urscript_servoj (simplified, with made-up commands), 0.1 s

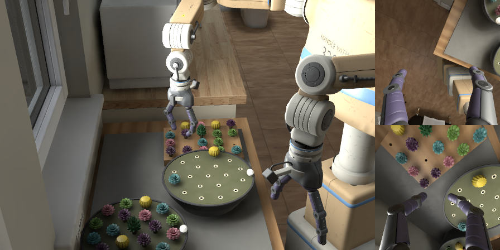R joints 93 51 -114 99 -67 -2 25, 376 -370 159, 1 0 -100, -38 92 0, 42, tips 0 -30 146, 0 29 146. L joints 117 24 -120 96 -69 22 -111, 419 233 299, 0 0 -100, 0 -100 0, 126, tips 0 75 146, 0 -74 147. Torso joints 631. Base. Camera 956 805 982, -39 -76 -53, -88 47 -2
right: servoj([1.6223, 0.8821, -1.9967, 1.7198, -1.1717, -0.0339, 0.4308])
right: rq_move(169)
right: set_thumb([0.000, -0.030, 0.146])
right: set_index([0.000, 0.029, 0.146])
left: servoj([2.0438, 0.4239, -2.1007, 1.6688, -1.2046, 0.3918, -1.9377])
left: rq_move(0)
left: set_thumb([0.000, 0.075, 0.146])
left: set_index([0.000, -0.074, 0.147])
set_torso([0.631])
set_base([0.000, 0.000, 0.0000])

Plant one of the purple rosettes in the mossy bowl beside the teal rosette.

right: servoj([1.6739, 1.0314, -2.0667, 1.7886, -1.1481, -0.0431, 0.3593])
right: set_index([0.000, 0.030, 0.146])
left: servoj([2.0466, 0.4229, -2.1004, 1.6676, -1.2067, 0.3943, -1.9384])
set_torso([0.629])
